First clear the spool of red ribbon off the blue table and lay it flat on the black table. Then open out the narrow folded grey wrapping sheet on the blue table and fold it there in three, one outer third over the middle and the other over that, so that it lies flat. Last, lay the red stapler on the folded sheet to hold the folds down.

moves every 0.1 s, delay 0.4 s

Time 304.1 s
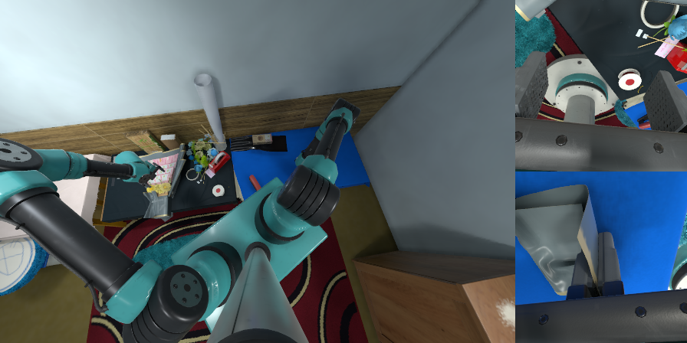C568 R575784343500600499514500401002 L359714326500600500553500585094

hold
hold
R500500500500500500511
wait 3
R500496500
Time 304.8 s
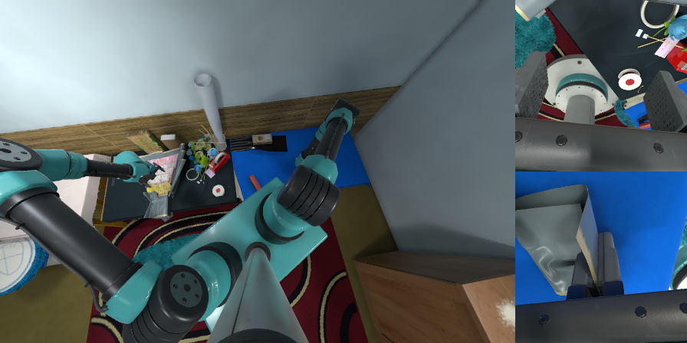C568 R575784343500600500514500401002 L359714326500600500553500585094

R500488500
R500485501498500499500
R501488502494500498500
R500493502493500499500
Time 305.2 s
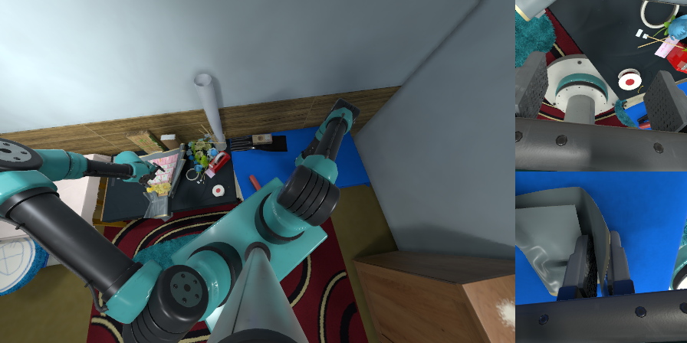C568 R575784343500600500514500401013 L359714326500600500553500585094

hold
hold
hold
hold
